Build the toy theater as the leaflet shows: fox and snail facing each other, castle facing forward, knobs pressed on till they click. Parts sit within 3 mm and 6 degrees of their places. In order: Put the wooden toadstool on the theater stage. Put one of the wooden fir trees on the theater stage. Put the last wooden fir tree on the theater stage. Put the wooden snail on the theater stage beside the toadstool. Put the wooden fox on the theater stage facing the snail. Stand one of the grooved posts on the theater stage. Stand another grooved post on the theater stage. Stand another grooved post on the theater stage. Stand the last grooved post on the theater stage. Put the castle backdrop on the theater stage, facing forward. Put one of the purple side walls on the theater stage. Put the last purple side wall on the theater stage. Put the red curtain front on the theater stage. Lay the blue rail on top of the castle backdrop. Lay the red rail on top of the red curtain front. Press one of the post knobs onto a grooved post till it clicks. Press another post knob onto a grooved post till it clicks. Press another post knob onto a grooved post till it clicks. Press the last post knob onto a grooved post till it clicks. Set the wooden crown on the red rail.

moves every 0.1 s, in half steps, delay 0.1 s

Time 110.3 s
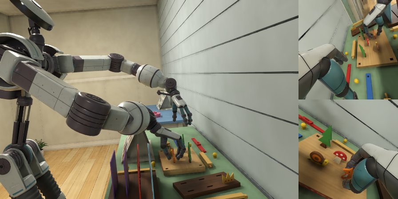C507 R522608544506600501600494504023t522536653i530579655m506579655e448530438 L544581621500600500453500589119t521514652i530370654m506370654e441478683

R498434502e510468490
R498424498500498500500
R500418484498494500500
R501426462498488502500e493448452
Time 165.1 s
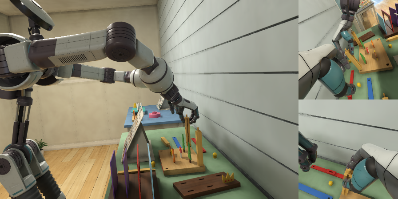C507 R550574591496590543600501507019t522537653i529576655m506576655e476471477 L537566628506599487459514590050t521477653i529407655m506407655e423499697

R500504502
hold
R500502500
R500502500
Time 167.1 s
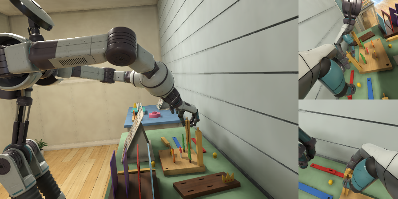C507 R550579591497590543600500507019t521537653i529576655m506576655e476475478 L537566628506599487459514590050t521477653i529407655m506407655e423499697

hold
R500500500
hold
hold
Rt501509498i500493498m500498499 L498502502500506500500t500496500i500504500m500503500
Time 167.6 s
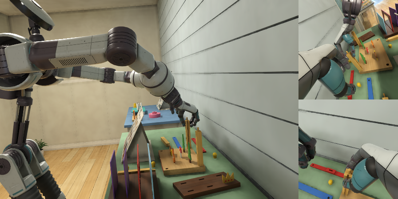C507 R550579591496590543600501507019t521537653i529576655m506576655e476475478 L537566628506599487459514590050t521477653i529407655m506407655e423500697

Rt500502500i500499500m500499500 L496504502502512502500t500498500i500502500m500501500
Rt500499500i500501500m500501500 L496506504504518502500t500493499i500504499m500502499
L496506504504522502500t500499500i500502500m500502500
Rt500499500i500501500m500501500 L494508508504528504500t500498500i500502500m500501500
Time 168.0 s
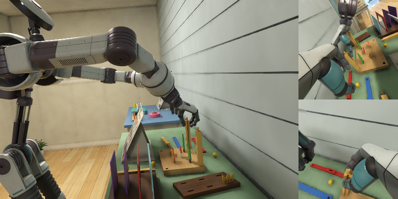C507 R550579591496590543600501507022t521535654i530578655m505577655e476475478 L537567629504599488468513594043t522473653i529410654m506409654e424500696

R500498500i500501500m500501500 L494508508504532506500t500493499i500506499m500503500
R500490498t500496500i500504500m500504500 L492508508506534506500t500499500i501501500m500501500
R500478498t500493500i500508500m500509500 L492508508508534504500t500498500i500502500m500501500
R500462496t500491500i500510500m500511500 L490506508508534504500t500504500i500497500m500501500
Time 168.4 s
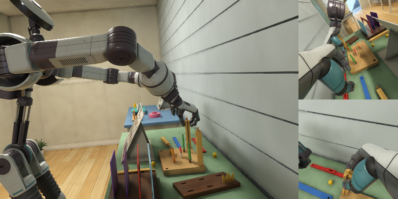C507 R550578591496590543600501507027t521533654i530580655m505580655e476474478 L535568631499600491489509599037t522469653i530414654m506411654e430501691

R500450496t501491500i500510500m500510500e496458494 L490506508506536506500t500502500i500498500
R498438490500498500500t501495500 L490510506506536506500
R492434484498494502500 L492514506506536506500
R481444470492486502500e489450466 L492514506508536506500
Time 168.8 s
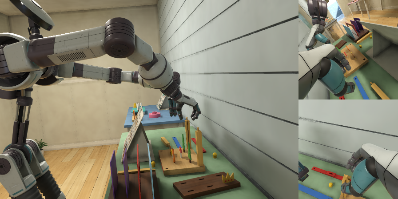C507 R550567590497590543600500508047t522524654i530592655m505592655e475467476 L533570633495600495513505599040t521472653i530412654m506412654e436501685

R467460463486476502500e487456462 L494510506508536504500
R459480457482472502500e487470460 L494510506508536504500
R457488461482470504500e487478464 L494506506508534504500
R457498463482468504500 L492508506508534506500
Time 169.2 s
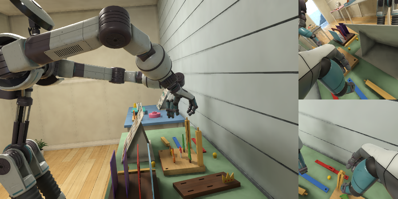C507 R543560582490594533597503523048t522524654i530592655m505592655e472459468 L531572634492600501537502593040t521472653i530412654m506412654e443501679

R459504463480468505500 L492512506508536506500
R459502463480468505500 L492512506508536506500
R459502461480468505500 L492510508508536504500
R457506461482468504500 L490512504506536504500
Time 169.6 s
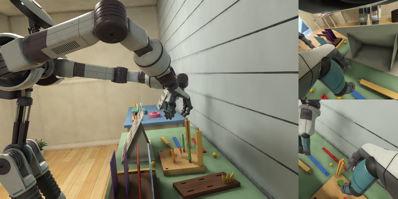C507 R534560574482597518590509542048t522524654i530592655m505592655e470454463 L529574636490599508558500581040t521472653i530412654m506412654e448500672

R457506463482468504500 L490516502506536504500
R457504463482468504500e492492482 L488524500508536506500
R455502461482468502500 L488530500508536506500
R453504461484468498500 L486538498508536504500
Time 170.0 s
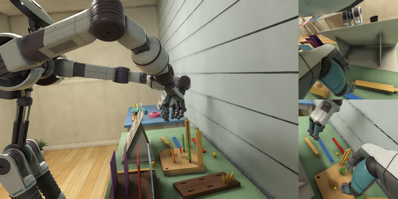C507 R525561566478598501579517559048t522524654i530592655m505592655e469453459 L527578637490598514577499564040t521472653i530412654m506412654e452501666

R447508461486468496500 L484546496508534504500
R441510461488466494500 L486546492508534504500
R437506460492466490500e481502450 L488544492506534504500
R433512460494466490500e478518439 L486544492506534504500
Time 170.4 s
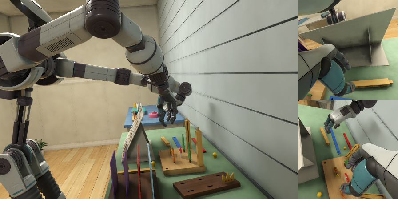C507 R515562557483598488564520574048t522524654i530592655m505592655e466451453 L525587636492597521590498543040t521472653i530412654m506412654e454503661

R433512460496468488500 L486546492506532504500
R433508462498468488500 L490544492506528502500
R435504464498468488500 L490550494504524502500
R437508468498470490500 L490556494502518502500
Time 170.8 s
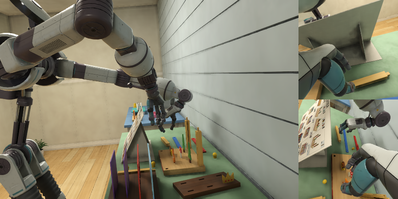C507 R502564549496598483547517587048t522524654i530592655m505592655e461453441 L522596635495597526597499523040t521472653i530412654m506412654e456506658

R441508471498474490500e475512455 L496554494502510502500
R449506473498476490500e475524453 L502544498
R457506475498478492500 L500538500
R461506475498482494500 L498528500
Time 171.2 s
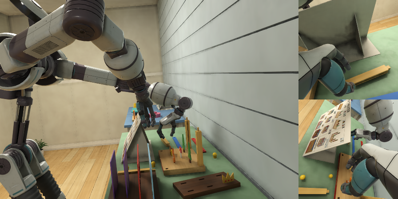C507 R491565543508598482532515594048t522524654i530592655m505592655e455455431 L521606635495596527599500517040t521472653i530412654m506412654e456511653

R467502479498484494500 L498520500
R472502483498488496500 L498510502
R476504489498490496500
R486502492
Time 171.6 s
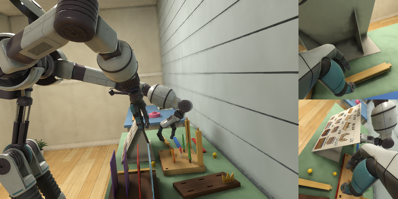C507 R485566539513597481523515596048t522524654i530592655m505592655e451457425 L521610635495596527599500517040t521472653i530412654m506412654e457514651

R496500498500498500500
hold
hold
hold
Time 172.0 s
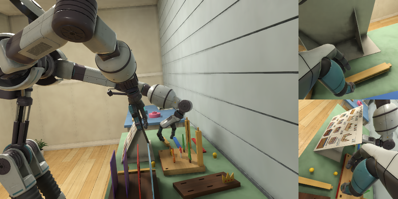C507 R484566539514597482521515597048t522524654i530592655m505592655e451457424 L521610635495596527599500517040t521472653i530412654m506412654e456514651

L500502500
L498506500
L496510502
L494512502
L496512502
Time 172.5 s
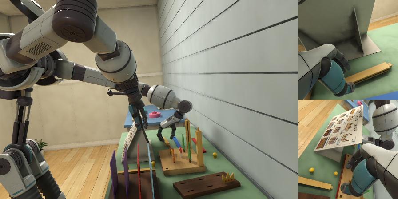C507 R484566539514597482521515597048t522524654i530592655m505592655e451457424 L521611635495596527599500517040t521472653i530412654m506412654e456514651

L496512500
L496510500
L496510500
L498512502
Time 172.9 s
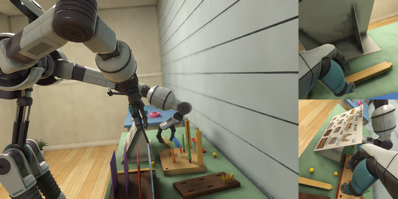C507 R484566539514597482521515597048t522524654i530592655m505592655e451457424 L520613635495596527599500517040t521472653i530412654m506412654e456516651

L500514502
L500514502
L500514500
L500512500
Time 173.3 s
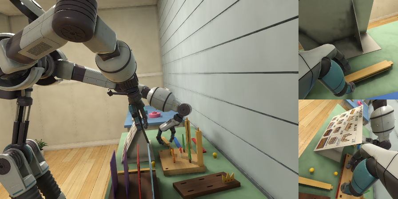C507 R484566539514597482521515597048t522524654i530592655m505592655e451457424 L520616635495596527599500517040t521472653i530412654m506412654e456517650

L500510500
L500508500
hold
hold
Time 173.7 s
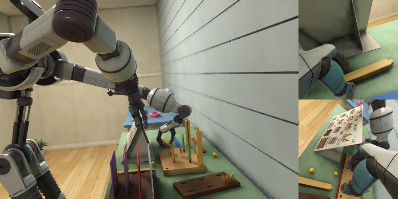C507 R484566539514597482521515597048t522524654i530592655m505592655e451457424 L519618636495596527599500517040t521472653i530412654m506412654e456518649

hold
Li500501500m500501500
Lt500496500i500504500m500504500
Lm500504500
Li500504500m500504500
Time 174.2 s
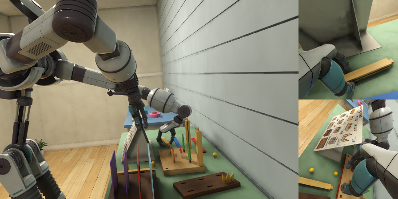C507 R484566539514597482521515597048t522524654i530592655m505592655e451457424 L519618636495596527599500517035t521470653i530414654m506414654e456518649

Lt500497500i500504500m500504500
Lt500497500i500504500m500504500
Li500504500m500504500
Lt500497500i500504500m500504500
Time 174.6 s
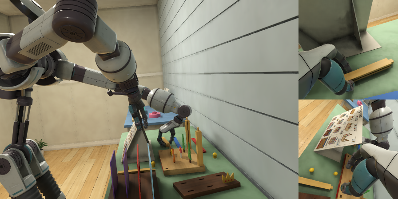C507 R484566539514597482521515597048t522524654i530592655m505592655e451457424 L519618636495596527599500517027t522466653i530419654m506419654e456518649

Lt500497500i500504500m500504500
Lt500497500i500504500m500504500
Lt500501500i500505500m499500500
Lt500497499i500501499m500501499
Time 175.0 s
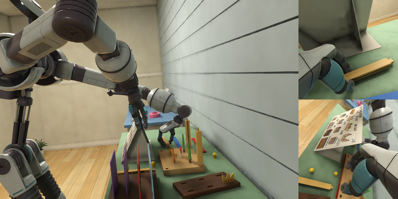C507 R484566539514597482521515597048t522524654i530592655m505592655e451457424 L519618636495596527599500517022t522465653i530423655m506423655e456518649

Lt501490497i500505498m500503498
Lt501482495i500508497m500505498
Lt501482495i500510497m500506498
Li500511497
hold
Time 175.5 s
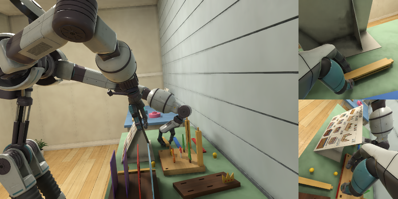C507 R484566539514597482521515597048t522524654i530592655m505592655e451457424 L519618636495596527599500517019t522463652i530424654m506423654e456518649

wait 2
Le506490494
Le512476492
Le518466490
Le518468490
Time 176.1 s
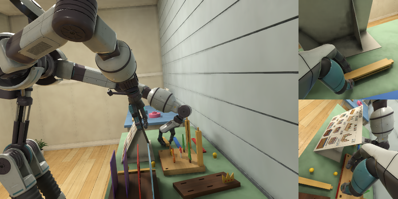C507 R484566539514597482521515597048t522524654i530592655m505592655e451457424 L520618635495596527599500517019t522463652i530424654m506423654e457516648

Le518466488
Le518466486
Le520468482
Le518468482
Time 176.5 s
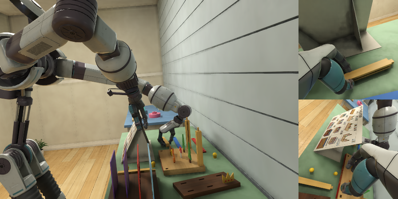C507 R484566539514597482521515597048t522524654i530592655m505592655e451457424 L520618636496596527599500517019t522463652i530424654m506423654e460509646

Le519464476
Le521464471
Le517472474
Le517474474
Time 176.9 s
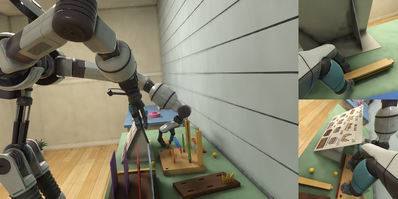C507 R484566539514597482521515597048t522524654i530592655m505592655e451457424 L519618636495596527599500517019t521463652i530424654m506423654e463503641

hold
Le508492488
hold
hold
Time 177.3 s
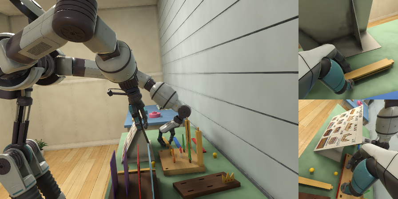C507 R484566539514597482521515597048t522524654i530592655m505592655e451457424 L519618636495596527599500517019t521463652i530424654m506423654e465499638

hold
hold
L500484502496500500500e496492518
L502468502492500500500e489484540
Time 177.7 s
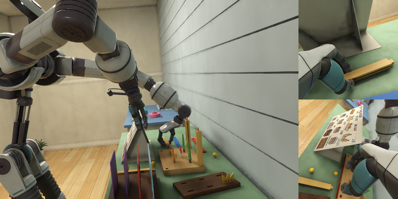C507 R484566539514597482521515597048t522524654i530592655m505592655e451457424 L519618635495596527599500517019t521463652i530424654m506423654e466498637

L502448504486502498500t502483496e482476562
R498500500 L500440504482502498500e474478573
L502432504474502497500e468474579
L500436502468502497500
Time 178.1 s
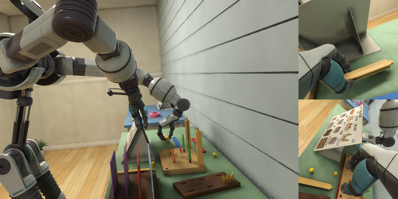C507 R484566539514597482521515597048t522524654i530592655m505592655e451457424 L520607636497598517599501516019t522463653i530424654m506423654e462494648

L498446498464502497500
L500452494464502497500
L500456492462502497500
L500454492462502497500
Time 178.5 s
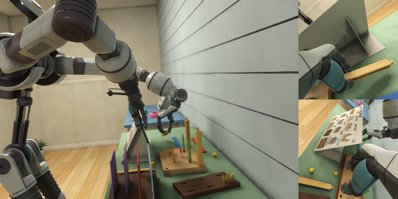C507 R484566538514597482521515597048t522524654i530592655m505592655e451457424 L520597634499600493599502514019t522463653i530424654m506423654e456489661

L498454492462502497500
L498456490462502497500
L498458490462502497500
L498458490462502497500e481494528
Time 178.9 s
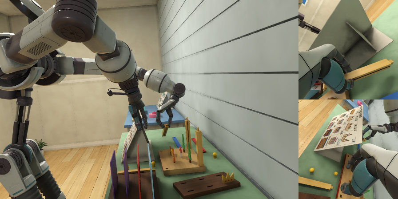C507 R484566539514597482521515597048t522524654i530592655m505592655e451457424 L520587631501594467599503512019t522463653i530424654m506423654e451488670

L496462486464502497500
L493466480464502497500
L489474474462504497500
L489476470462504497500
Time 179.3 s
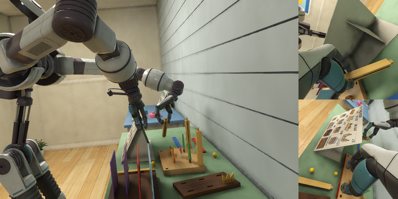C507 R484566538514597482521515597048t522524654i530592655m505592655e451457424 L519579626503583445599503509019t522463653i530424654m506423654e447488676

L485480462462502497500
L481482460462502497500
L483482456462502495500
L485480454462502495500
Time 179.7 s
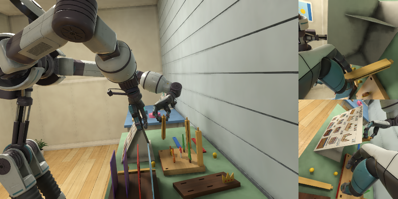C507 R484566539514597482521515597048t522524654i530592655m505592655e451457424 L515575618503566425600503506019t522463653i530424654m506423654e443493680

L485482456464502497500e490522506
L485486458466502497500
L485488460468502497500
L487490464470502497500
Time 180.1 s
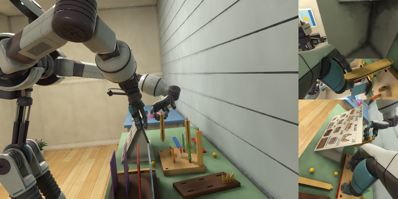C507 R484566538514597482521515597048t522524654i530592655m505592655e451457424 L513570609503546411600502505019t522463653i530424654m506423654e441497681

L487490464474502497500
L487494462478502499500
L489502460486500498500
L491510462492500500500
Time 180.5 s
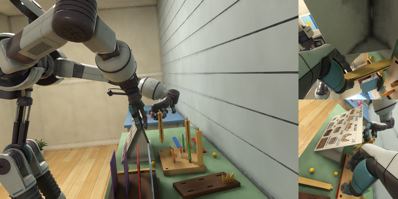C507 R484566539514597482521515597048t522524654i530592655m505592655e451457424 L510568601503530405600501503019t522463653i530424654m506423654e440503681

L493510470
L495508480
L498504490
L498502496
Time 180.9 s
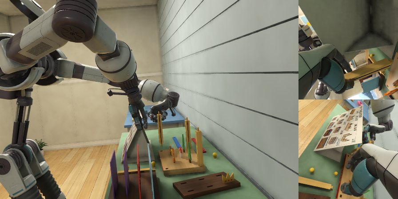C507 R484566538514597482521515597048t522524654i530592655m505592655e451457424 L509570595503528404600501503019t522463653i530424654m506423654e440505680

hold
hold
hold
Le506488498
Le512474496
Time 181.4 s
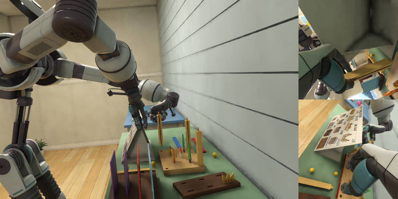C507 R484566538514597482521515597048t522524654i530592655m505592655e451457424 L509570595503528404600501503019t522463653i530424654m506423654e440505680

Le516464494
Le518462492
Le518462490
Le518464488
